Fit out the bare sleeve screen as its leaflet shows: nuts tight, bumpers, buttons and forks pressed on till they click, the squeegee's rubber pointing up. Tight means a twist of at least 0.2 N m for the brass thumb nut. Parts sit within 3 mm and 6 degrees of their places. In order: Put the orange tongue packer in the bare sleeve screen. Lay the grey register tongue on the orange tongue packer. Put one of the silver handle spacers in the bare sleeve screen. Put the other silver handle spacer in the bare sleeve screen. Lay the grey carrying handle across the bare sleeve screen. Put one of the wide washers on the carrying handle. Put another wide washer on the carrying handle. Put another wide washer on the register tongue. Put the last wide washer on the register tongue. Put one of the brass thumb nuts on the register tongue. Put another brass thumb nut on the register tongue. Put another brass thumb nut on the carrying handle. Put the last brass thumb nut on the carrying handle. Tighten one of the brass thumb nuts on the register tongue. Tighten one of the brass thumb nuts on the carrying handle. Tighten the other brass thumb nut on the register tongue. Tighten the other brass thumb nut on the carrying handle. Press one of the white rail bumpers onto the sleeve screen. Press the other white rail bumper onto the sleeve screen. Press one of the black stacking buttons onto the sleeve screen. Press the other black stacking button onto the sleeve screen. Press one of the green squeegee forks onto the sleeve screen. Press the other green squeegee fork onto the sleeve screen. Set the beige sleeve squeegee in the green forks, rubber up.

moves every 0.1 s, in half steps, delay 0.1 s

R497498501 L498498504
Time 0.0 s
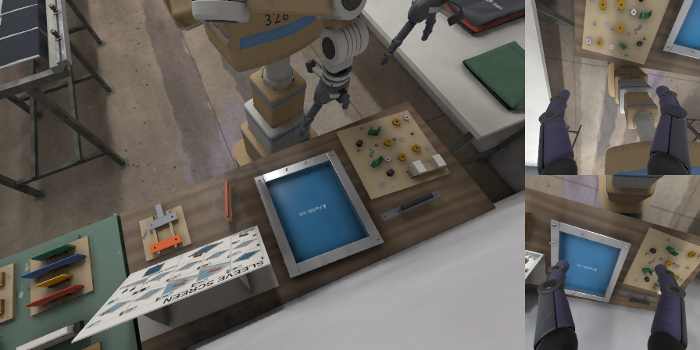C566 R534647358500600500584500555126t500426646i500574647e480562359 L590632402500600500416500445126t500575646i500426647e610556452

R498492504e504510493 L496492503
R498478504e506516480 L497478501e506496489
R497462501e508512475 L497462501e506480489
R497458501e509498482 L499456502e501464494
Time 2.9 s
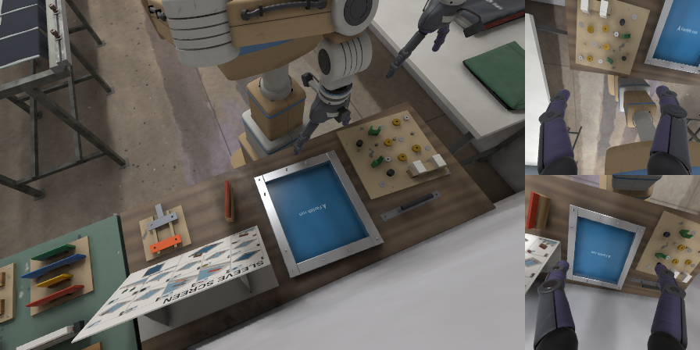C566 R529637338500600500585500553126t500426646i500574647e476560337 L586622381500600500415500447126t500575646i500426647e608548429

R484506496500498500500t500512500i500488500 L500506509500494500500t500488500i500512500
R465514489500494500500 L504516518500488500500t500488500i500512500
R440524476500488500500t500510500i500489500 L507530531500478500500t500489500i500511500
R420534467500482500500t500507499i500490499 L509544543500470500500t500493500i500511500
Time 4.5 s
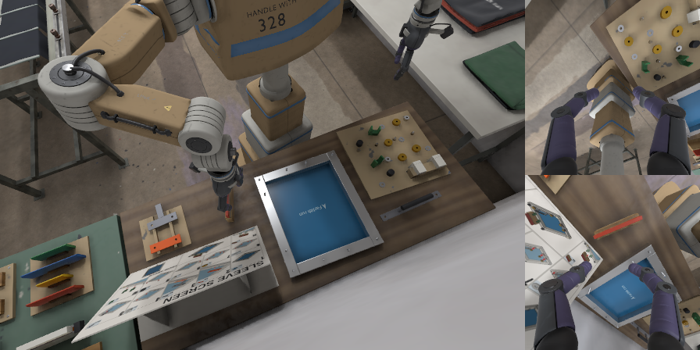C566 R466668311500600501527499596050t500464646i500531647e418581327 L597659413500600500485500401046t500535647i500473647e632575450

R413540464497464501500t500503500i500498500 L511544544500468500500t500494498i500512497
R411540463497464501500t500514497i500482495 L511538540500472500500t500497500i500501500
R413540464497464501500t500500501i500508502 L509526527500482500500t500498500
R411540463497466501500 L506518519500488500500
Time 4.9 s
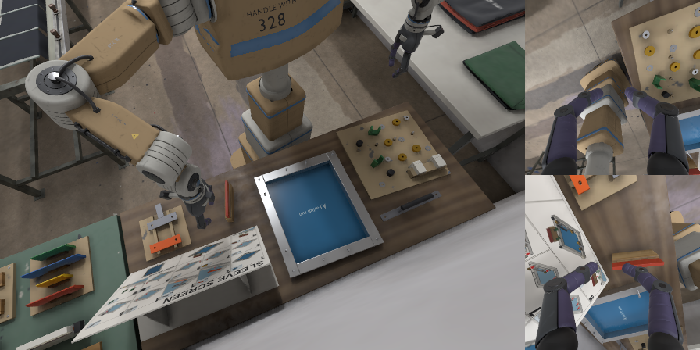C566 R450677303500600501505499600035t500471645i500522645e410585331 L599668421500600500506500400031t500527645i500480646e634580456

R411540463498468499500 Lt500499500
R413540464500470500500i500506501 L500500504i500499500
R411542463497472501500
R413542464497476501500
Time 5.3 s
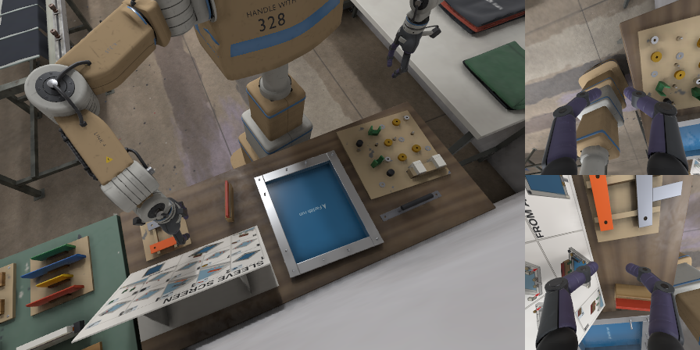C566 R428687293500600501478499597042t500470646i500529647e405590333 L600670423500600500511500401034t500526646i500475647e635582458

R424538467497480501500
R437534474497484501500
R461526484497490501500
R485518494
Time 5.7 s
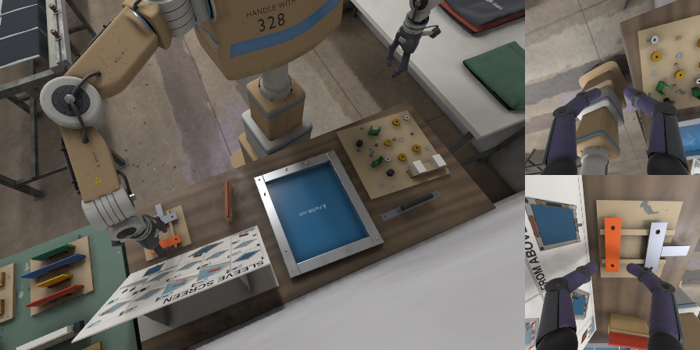C566 R412696287500600501465499594043t500470646i500529647e408595332 L600670423500600500511500401034t500526646i500475647e635582458

R496510500
hold
hold
hold
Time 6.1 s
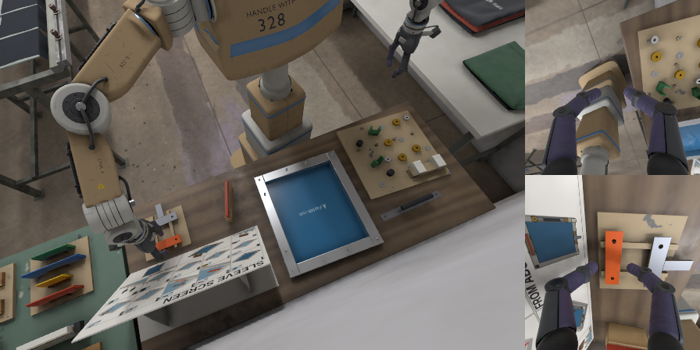C566 R410699286500600500464500593043t500470646i500529647e408596332 L600670423500600500511500401034t500526646i500475647e635582458

Rt500504500i500496500
R501506503t500505500i500495500
R498518504t500505500i500495500
R498522504498498499500t500505500i500495500
R499516502t500505500i500495500
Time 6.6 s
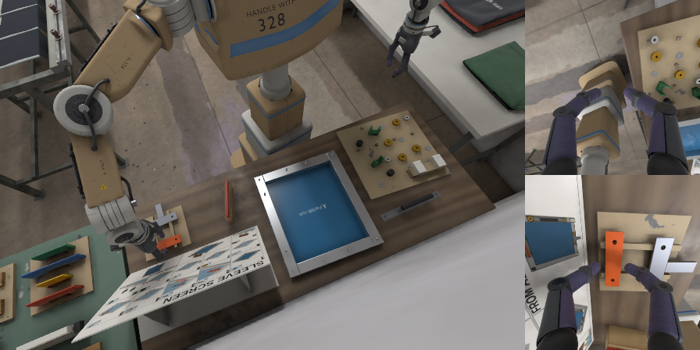C566 R410702286500600500464500593033t500475646i500525647e409599331 L600670423500600500511500401034t500526646i500475647e635582458

R501508503t500505500i500495500
R501500503t500505500i500495500
Rt500505500i500495500
Rt500504498i500495498
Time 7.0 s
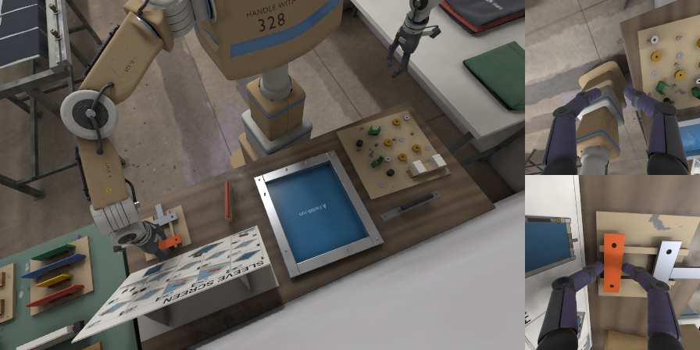C566 R410704286500600500463501593024t500480647i500521647e410600331 L600670423500600500511500401034t500526646i500475647e635582458

Rt500508496i500487495
Rt500513495i500481492
R501480503t500513495i500481492
R501456503i500481493
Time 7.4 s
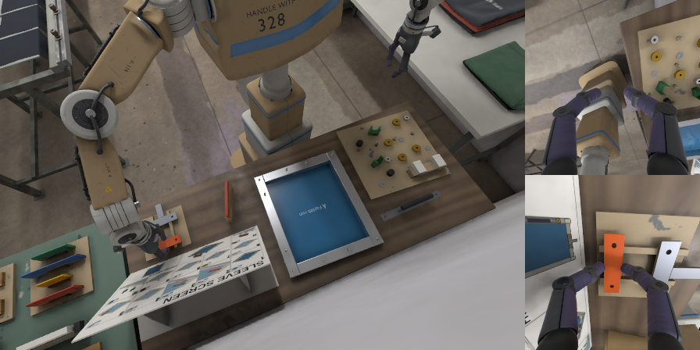C566 R410703286500600500463501593021t500481645i500519646e409599331 L600670423500600500511500401034t500526646i500475647e635582458

R509436509
R521426516
R545434530
R569452545502502501500
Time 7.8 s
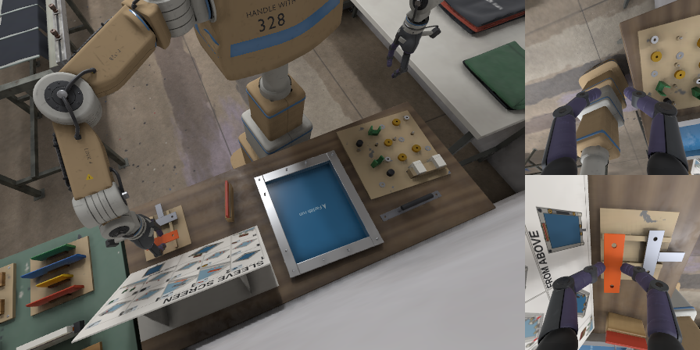C566 R413691287501600499463501593021t500481645i500519646e404592334 L600670423500600500511500401034t500526646i500475647e635582458

R587470554
R592484557
R594494558
R591498559503502499500
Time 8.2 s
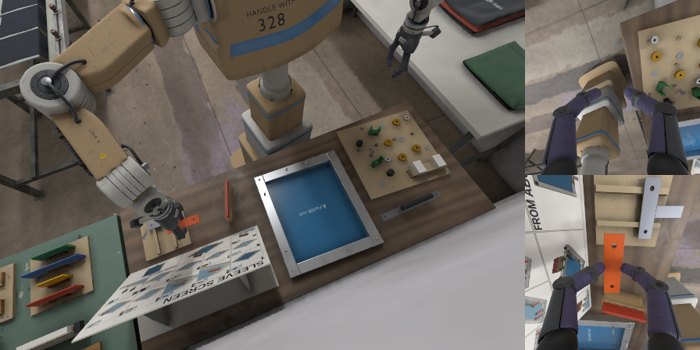C566 R434686300500600499464501593021t500481645i500519646e402589335 L600670423500600500511500401034t500526646i500475647e635582458

R596498559
R594496558
R591496559
R592496557
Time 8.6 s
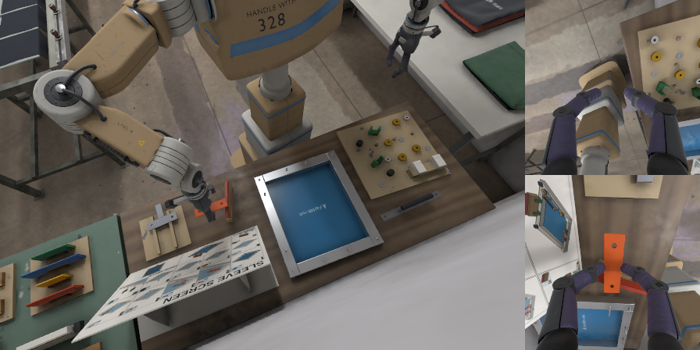C566 R452686311500600499465500594021t500481645i500519646e408590331 L600670423500600500511500401034t500526646i500475647e635582458

R592498557501502498500
R592498557
R593498560
R590496556
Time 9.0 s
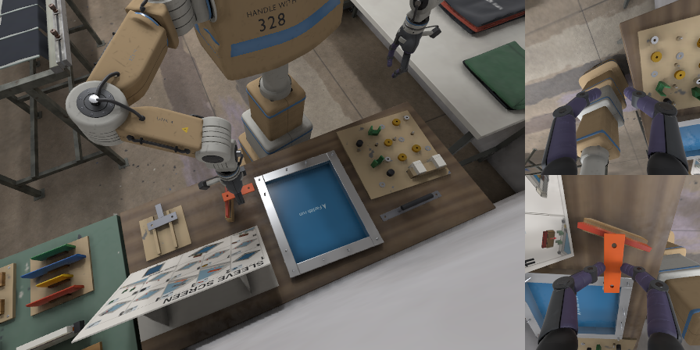C566 R475686324500600499466501594021t500481645i500519646e428592324 L600670423500600500511500401034t500526646i500475647e635582458

R590496556
R590498556502502501500
R592498557
R589498558
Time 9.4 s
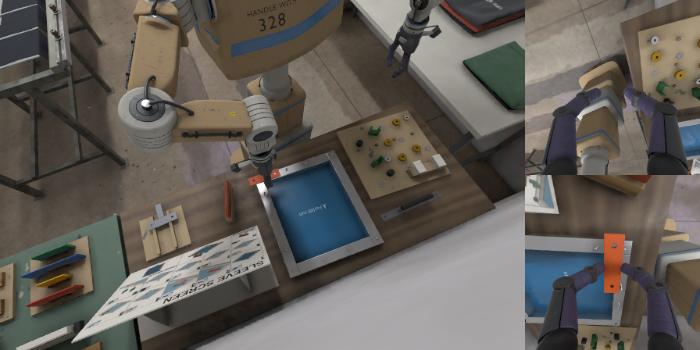C566 R493686335499600500466500594021t500481645i500519646e444593322 L600670423500600500511500401034t500526646i500475647e635582458

R589502555499500497500
R585508553
R570516543
R546524528
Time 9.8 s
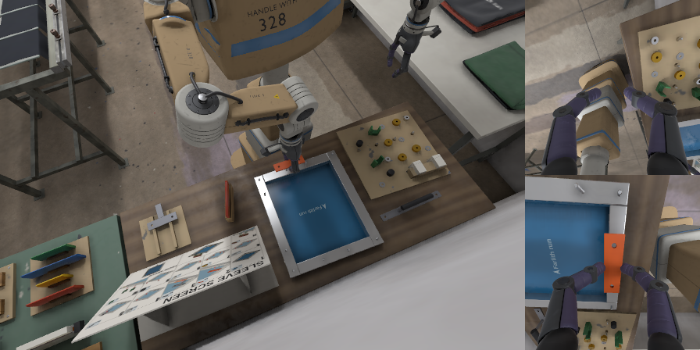C566 R514688347500600500467500594021t500481645i500519646e470598327 L601670423500600500511500401034t500526646i500475647e635582458

R521528516
R503526506
R497516501
hold
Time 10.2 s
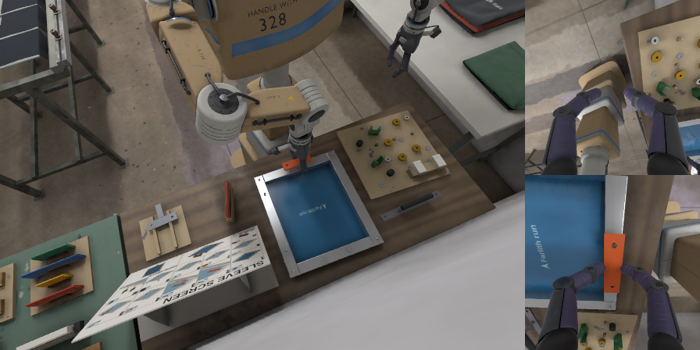C566 R517694349500600500467500594021t500481645i500519646e474601329 L600670423500600500511500401034t500526646i500475647e635582458

hold
hold
hold
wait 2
R496500500500502500500
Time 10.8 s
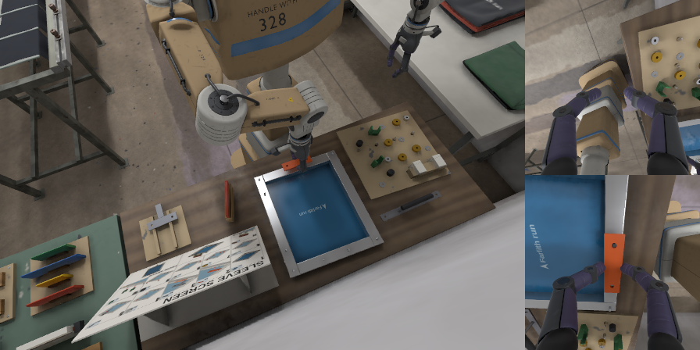C566 R517694349500600500466500594021t500481645i500519646e473602329 L601670423500600500511500401034t500526646i500475647e635582458

R496504500
R496508500
R496508500502500501500
R497508501
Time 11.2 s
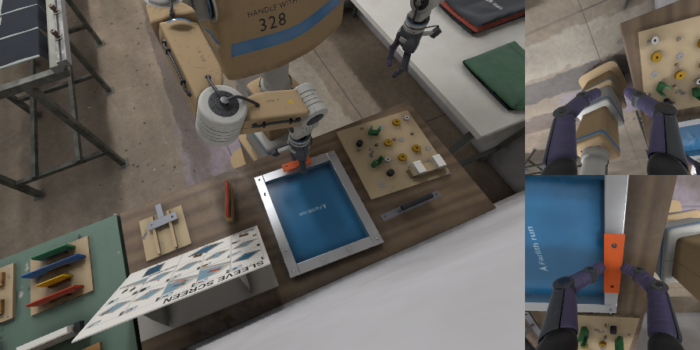C566 R517695349500600500467500594021t500481645i500519646e473602329 L601670423500600500511500401034t500526646i500475647e635582458

R497510501
R497510501
R497508501
R497508501
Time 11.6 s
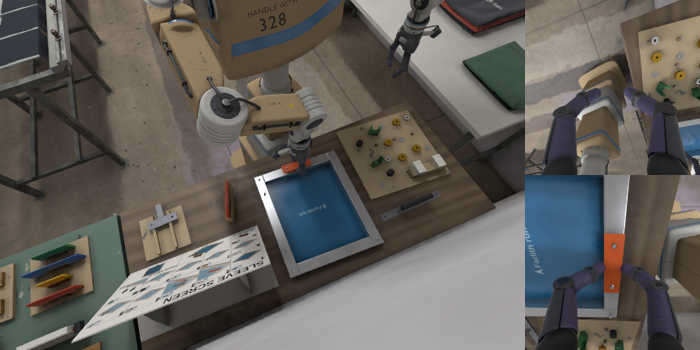C566 R517698349499600501467499594021t500481645i500519646e473604330 L601670423500600500511500401034t500526646i500475647e635582458

R497508501
R497510501
R497510501
R497510501
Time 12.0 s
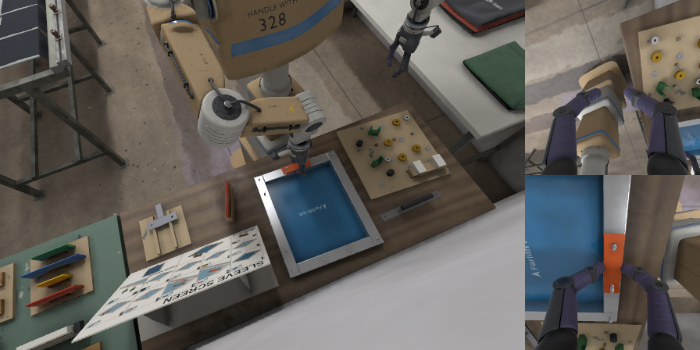C566 R517700349499600501467499595021t500481645i500519646e474606330 L601670423500600500511500401034t500526646i500475647e635582458

R497506501
hold
R497498501
hold
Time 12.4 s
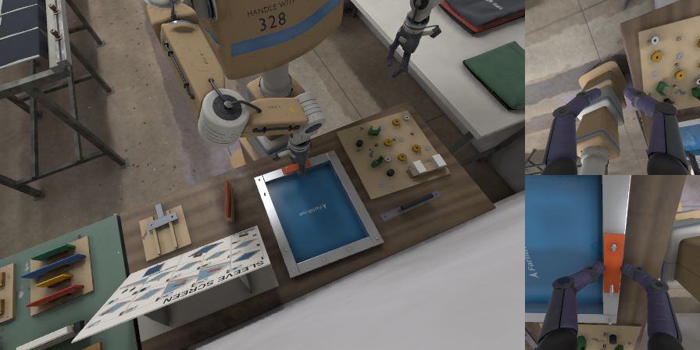C566 R517701349499600501467499594021t500481646i500519646e474606331 L601670423500600500511500401034t500526646i500475647e635582458

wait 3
R497498501t500507498i500489497
Rt500501500i500499500
R497496501t500498500i500502500
Rt500496500i500504500
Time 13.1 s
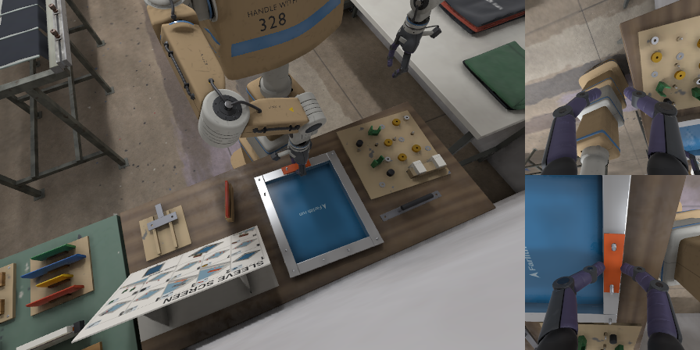C566 R517701349499600501467499594024t500480646i500521646e474606330 L601670423500600500511500401034t500526646i500475647e635582458

R497486501t500490500i500509500
R497468501t500478500i500522500
R490450497500502500500t500469500i500531500
R475442492500506500500t500464500i500537500
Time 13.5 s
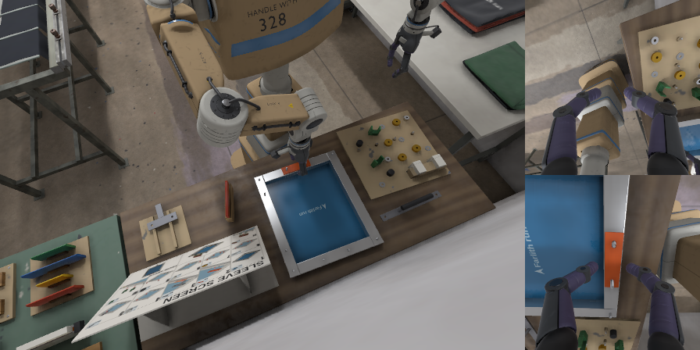C566 R516695349500600500468500595062t500460646i500538647e473603329 L601670423500600500511500401034t500526646i500475647e635582458

R452444484502512501500t500474500
R423458474502520501500
R405474466500526500500
R398486463500532500500
